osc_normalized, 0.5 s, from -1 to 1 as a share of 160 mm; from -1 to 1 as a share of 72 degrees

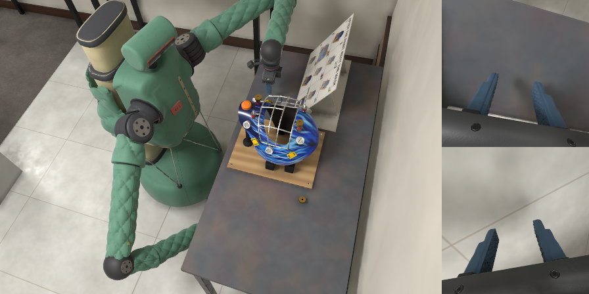R 450 -290 122, 24 36 -90, -3 93 36, 50. L 504 197 792, 0 0 -100, -13 99 0, 48. Base. Camera 880 -822 2044, -30 44 -85, 90 43 -10

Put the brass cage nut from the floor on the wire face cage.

[0.338, 0.693, -0.058, 0.109, 0.061, -0.278, 0.09, 0.000, 0.002, -0.001, 0.000, 0.000, 0.000, 0.13, 0.000, 0.000, 0.000]
